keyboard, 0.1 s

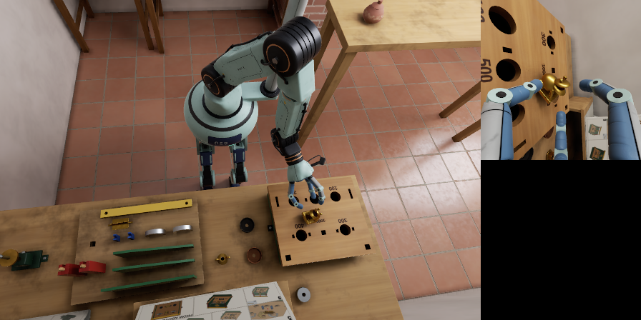R 314 892 278, 43 48 -76, -44 -62 -64, 67, tips 0 -41 147, 36 21 147, -36 21 147. Base. Camera 1870, 6 90 43, 100 -7 0

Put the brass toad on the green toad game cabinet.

> d1 r2 s2 i2 q2 j3
